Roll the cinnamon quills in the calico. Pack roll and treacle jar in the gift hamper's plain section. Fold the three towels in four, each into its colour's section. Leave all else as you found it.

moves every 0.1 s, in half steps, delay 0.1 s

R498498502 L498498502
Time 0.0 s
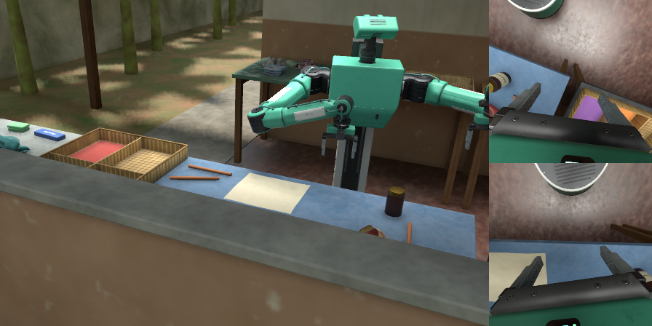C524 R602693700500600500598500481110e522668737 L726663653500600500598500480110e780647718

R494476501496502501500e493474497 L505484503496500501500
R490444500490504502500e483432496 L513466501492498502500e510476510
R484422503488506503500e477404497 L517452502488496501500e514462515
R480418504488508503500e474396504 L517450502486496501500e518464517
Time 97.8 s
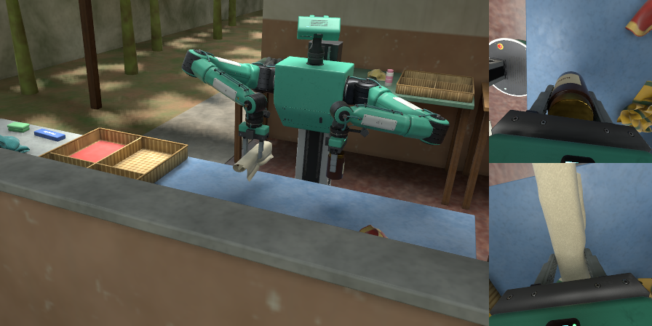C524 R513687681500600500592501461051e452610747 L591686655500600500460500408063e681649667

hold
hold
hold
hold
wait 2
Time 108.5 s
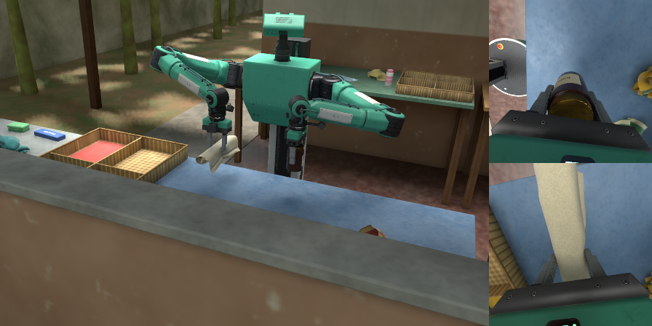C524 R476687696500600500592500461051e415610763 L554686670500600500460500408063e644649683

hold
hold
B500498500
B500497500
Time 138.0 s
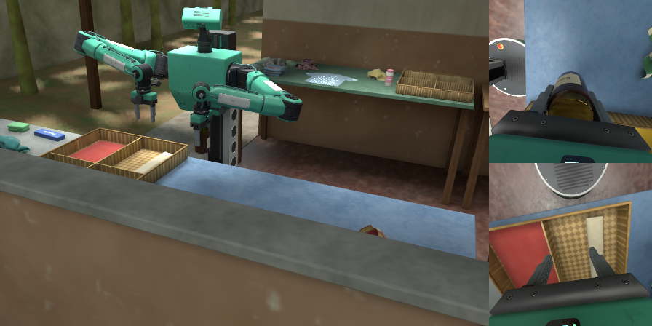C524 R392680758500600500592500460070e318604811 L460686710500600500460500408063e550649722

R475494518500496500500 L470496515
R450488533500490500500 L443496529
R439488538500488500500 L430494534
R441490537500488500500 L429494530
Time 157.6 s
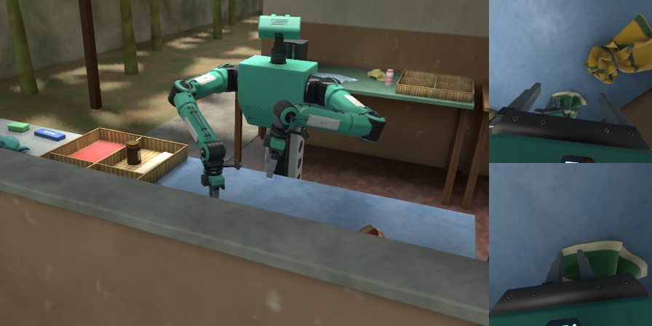C524 R477722642501600500541500409026e440639723 L526677629479598501497501400109e620646665

R498504502
hold
hold
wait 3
R497498505
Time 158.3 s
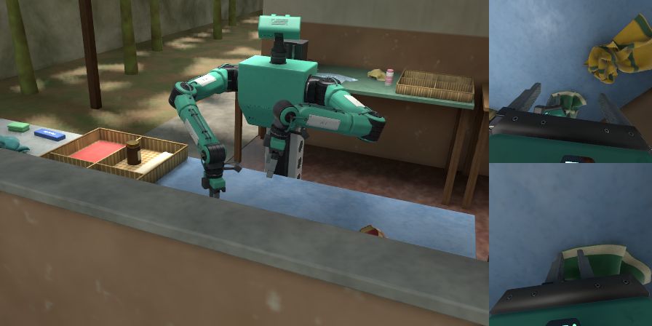C524 R477723642500600500542500409026e440639723 L526677628479598501497501400109e620646665

hold
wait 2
R498498502
R498500502
R498502502
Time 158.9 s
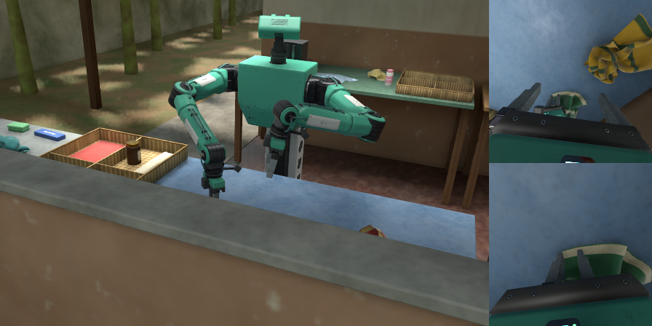C524 R477723642500600500542500409026e440639723 L526677628479598501497501400109e620646665

R500504502
R500504502
R499504504
R499504504
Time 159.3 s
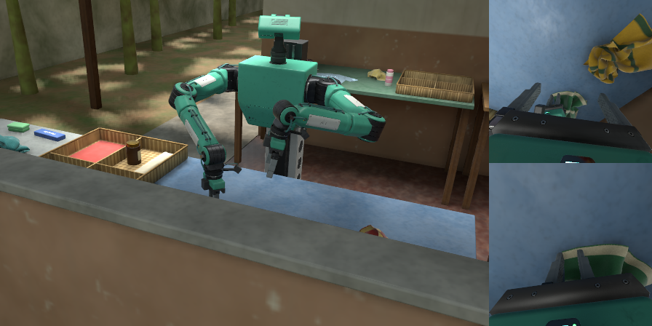C524 R477724642500600500542500409026e440640723 L526677629479598501497501400109e620646665

R498506502
R498504502500498500495
R500504502
R500504500500500500494
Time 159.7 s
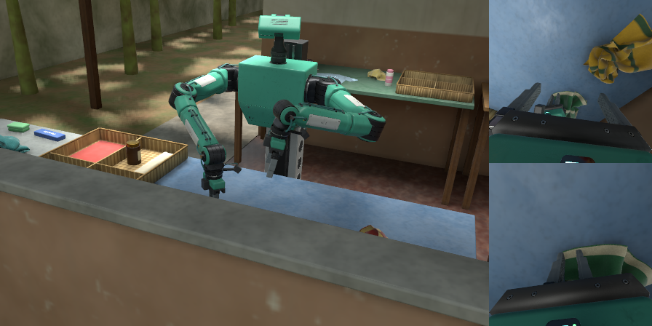C524 R477724642500600499543499409021e440640723 L526677629479598501497500400109e620646665

hold
R500504502500500500496
R502504500
R502504500500500500496
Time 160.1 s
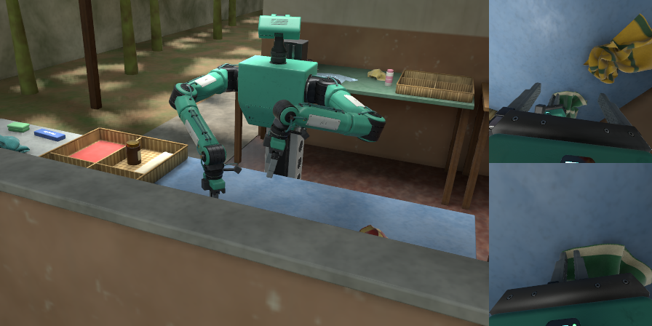C524 R477724641500600499542500409013e441640723 L526677629479598501497500400109e620646665

hold
R502504502500500500497
R502504500
hold
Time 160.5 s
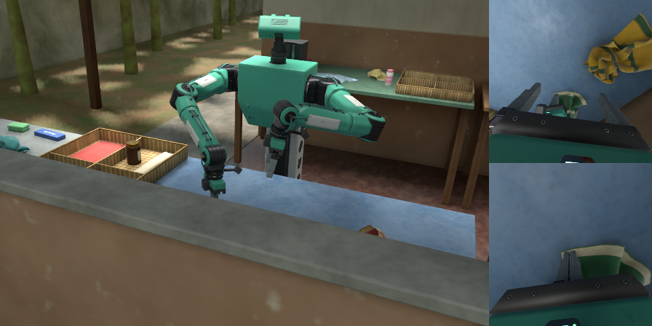C524 R477724641500600499542500409001e442641722 L526677629479598501497500400109e620646665

R500504500
hold
R500504502
hold
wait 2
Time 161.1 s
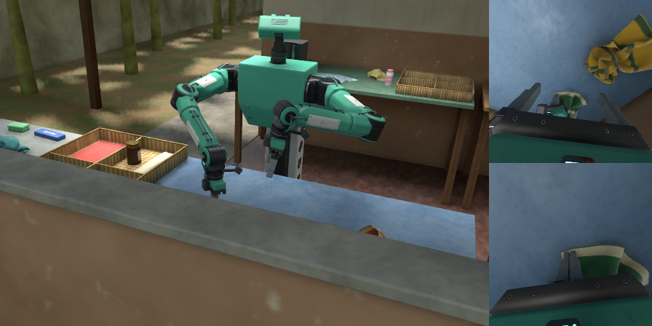C524 R477724640500600499542500409001e442641722 L526677629479598501497500400109e620646665

hold
R500494502
R500490502502500498500
R501488504
R499486504500500498516
R500484498
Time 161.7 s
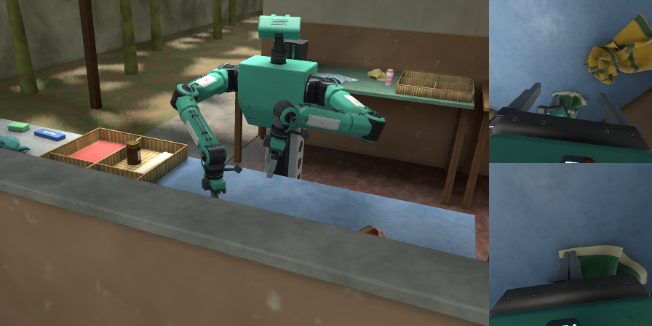C524 R478723640501600500542500409000e442640722 L526677628479598501497501400109e620646665

R501488494500502500522
R505492493
R503494493500502500514
R503492493
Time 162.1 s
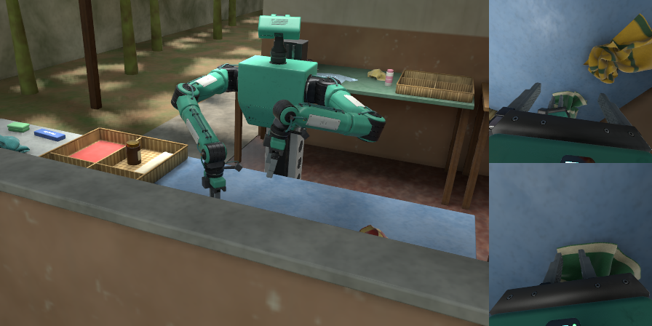C524 R478721638501600500541500409041e444640722 L526677628479598501497501400109e620646665

R503494495500502500500
R502500498
R498508500
R498512502
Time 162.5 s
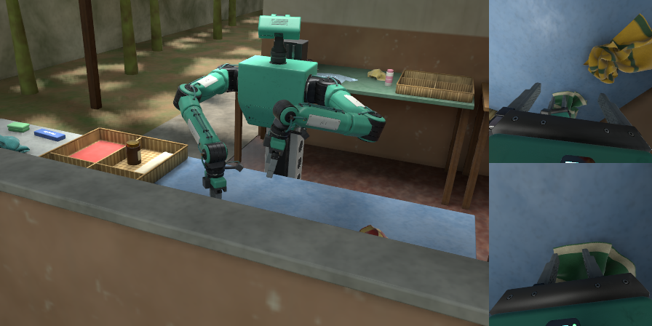C524 R479721637501600501540500408045e445641721 L526677629479598501497501400109e620646665

R498514502
R498512502
R498510502
R498506502
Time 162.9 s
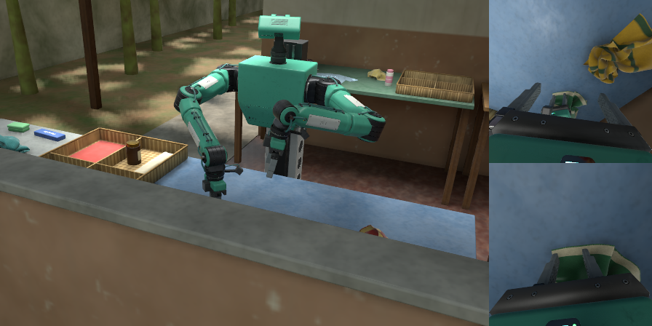C524 R478724637501600500540500408045e446643721 L526677628479598501497501400109e620646665

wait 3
R501502504
R501504504
hold
R499506504
hold
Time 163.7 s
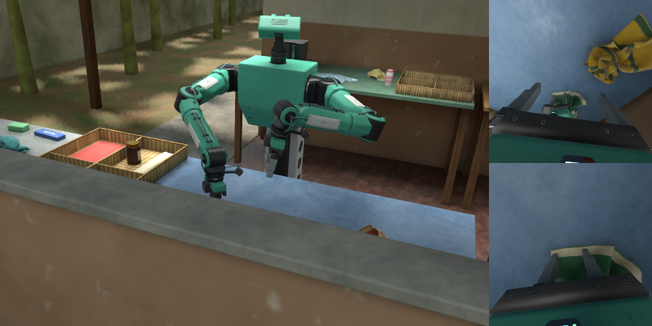C524 R478724637501600500540500408045e446643721 L526677629479598501497500400109e620646665

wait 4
R501506504500500500495
R500506502
hold
hold
R500504502500500500496
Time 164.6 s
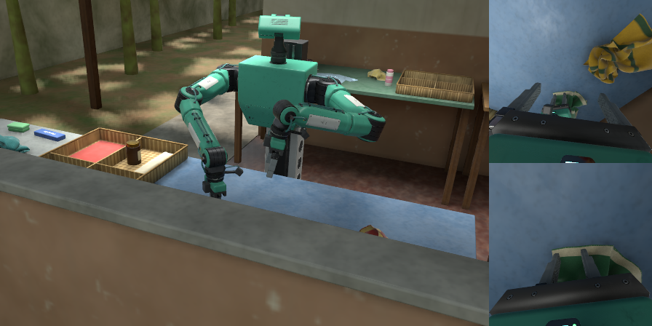C524 R478724637501600500540500408040e446644721 L526677629479598501497500400109e620646665

hold
R500506502500500500495
hold
R500506502500500500496
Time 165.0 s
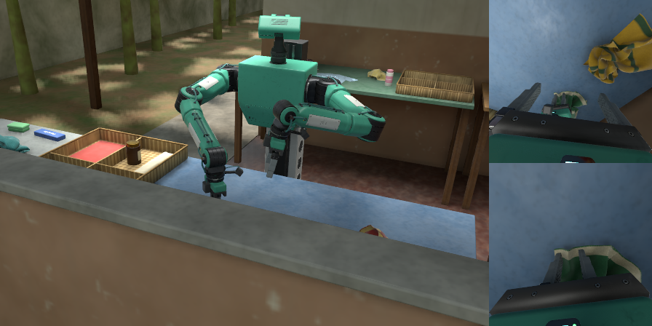C524 R478724636501600500540500408031e447644720 L526677629479598501497500400109e620646665

hold
R500504502500500500495
R502506500
R502506500500500498496
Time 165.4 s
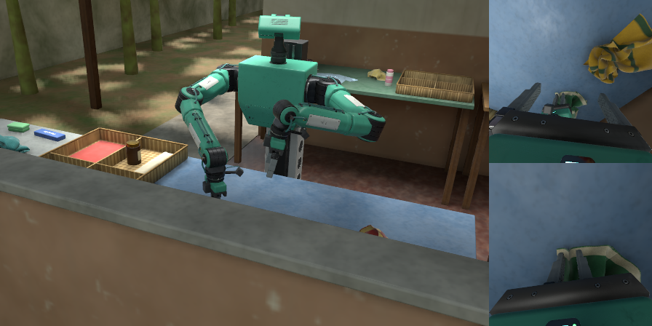C524 R479724636500600500540500408022e447644720 L526677629479598501497500400109e620646665

hold
R500504502
hold
R500506502500500500495
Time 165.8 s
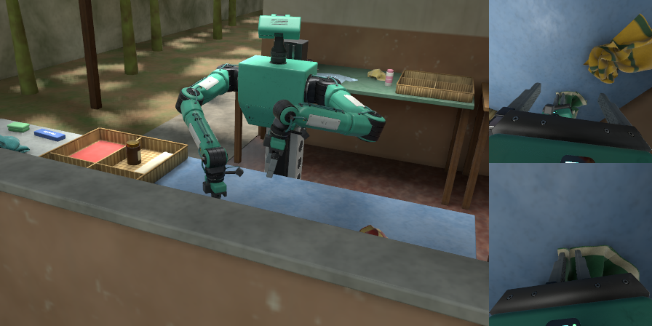C524 R479724636501600500540500408018e447644720 L526677629479598501497500400109e620646665

hold
R500504502500500500497
hold
R500506502500500500497
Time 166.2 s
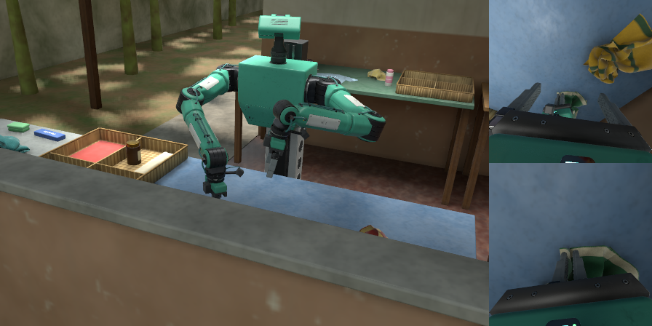C524 R479724635501600500540500408010e448644720 L526677629479598501497500400109e620646665

hold
R500504502500500498505
hold
R500506502
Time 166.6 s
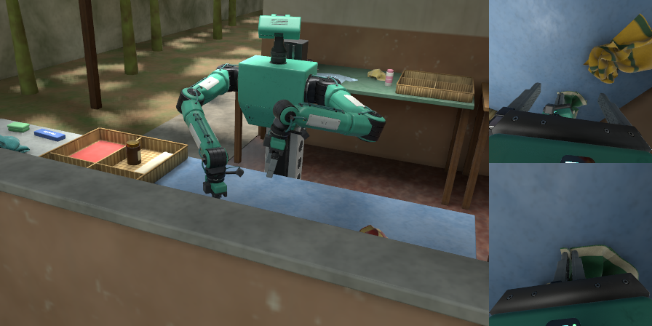C524 R479724635501600500540500408010e448644720 L526677629479598501497500400109e620646665

R498506502498500500497
hold
R498504502500500500505
hold
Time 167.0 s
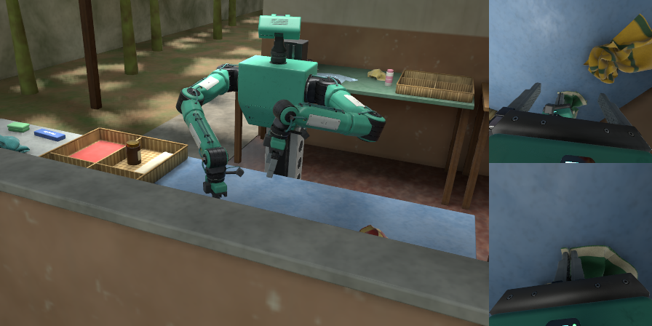C524 R479724635501600500540500408009e448644720 L526677629479598501497500400109e620646665

hold
R500506502500500500497
hold
R500504502500500500504
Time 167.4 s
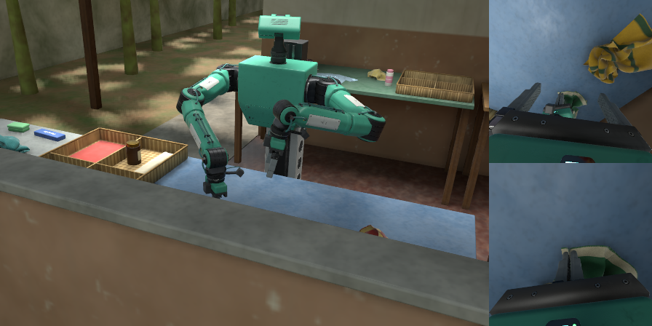C524 R479724635500600500540500409003e448644720 L526677629479598501497500400109e620646665

hold
R500504502500500498497
hold
R500506502
hold
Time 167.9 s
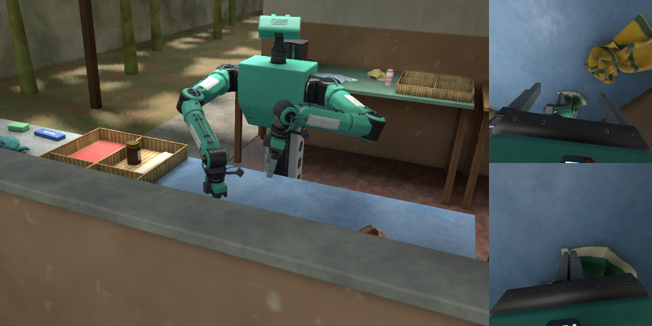C524 R479724635501600500540500409003e448645720 L526677629479598501497500400109e620646665

R500504502
R500504502500500500504
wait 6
R495486515
R490474529
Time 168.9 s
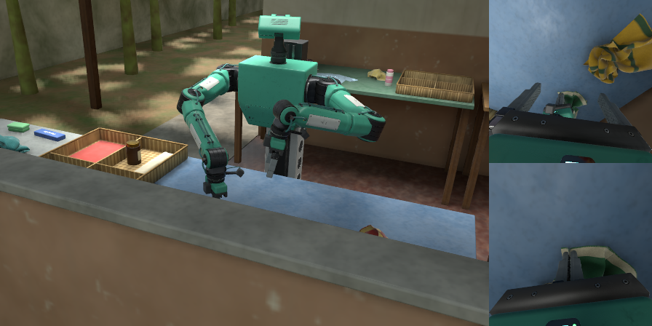C524 R479724636501600500541500409003e447644720 L526677628479598501497501400109e620646665

R485466534498498500500
R485468536
R485474542
R484482549
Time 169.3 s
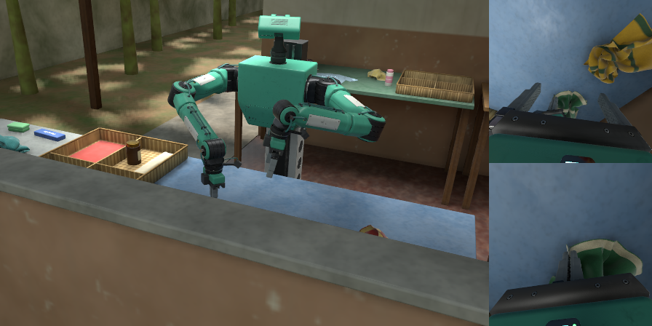C524 R476718644500600499541499409003e436637725 L526677629479598501497500400109e620646665

R480486551e458478525
R478488552
R478488552
R478488552
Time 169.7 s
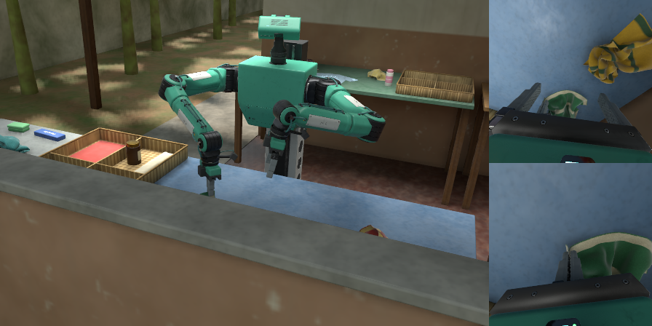C524 R471715654500600499541499409003e426632732 L526677629479598501497501400109e620646665

R479488554
R479486554
R479486554
R481488553e469484529
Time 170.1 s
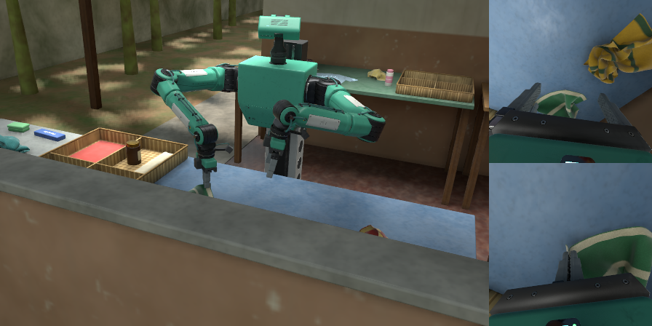C524 R467713666500600499541499409003e417628740 L526677629479598501497501400109e620646665

R482492551
R482494551
R480498551
R480496551
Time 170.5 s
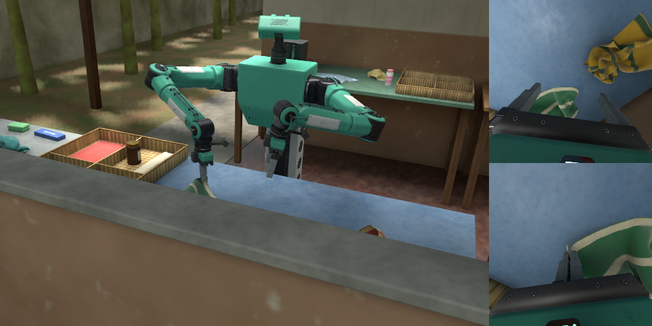C524 R463712677500600499541499409003e410625747 L526677629479598501497501400109e620646665

R481494553
R481494553
R480496551e475492534
R482496551e477492534
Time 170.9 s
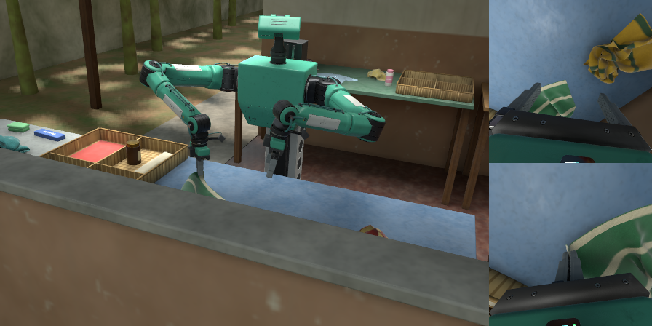C524 R459711688500600499541499409003e403624756 L526677629479598501497501400109e620646665

R482496551e477494536
R484496549
R492498530
R498498511
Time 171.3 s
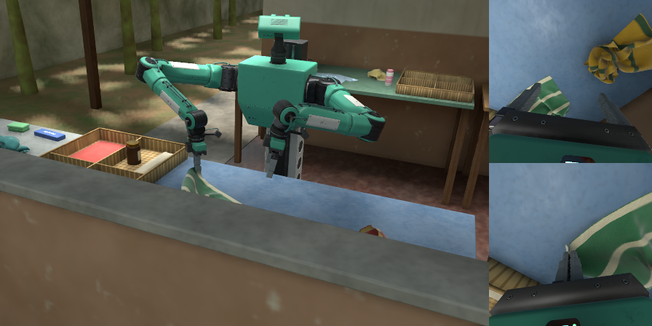C524 R456710697500600499541499409003e399622763 L526677629479598501497500400109e620646665

hold
hold
hold
hold
L485518517501488496494
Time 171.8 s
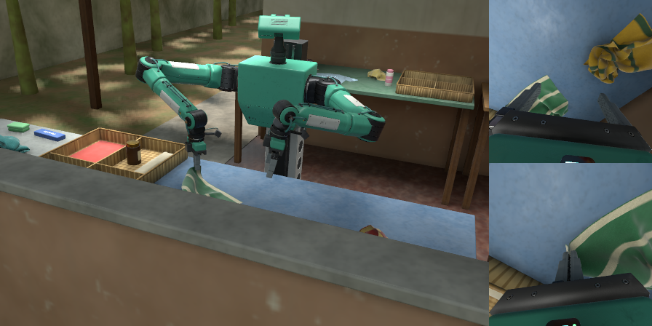C524 R456710697500600500541499409003e399622763 L526677629479598501497500400109e620646665

L468538533500476492500
L459546539500470490494
L461544539502470489500
L462544541502472491494
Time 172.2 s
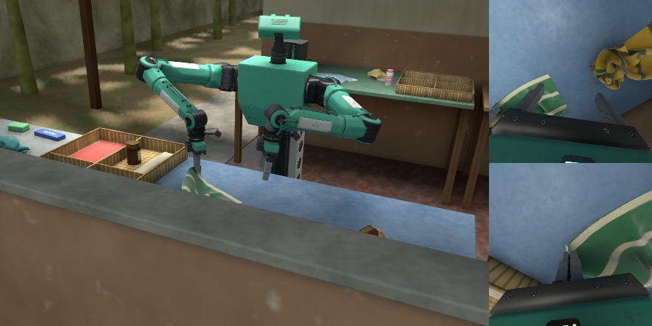C524 R456710697500600500541499409003e399622763 L519685635485599498515501401097e613649664

L463542539502472491500
L465542538502470491494
L463544539500472492500
L461544537503476493494e453514498
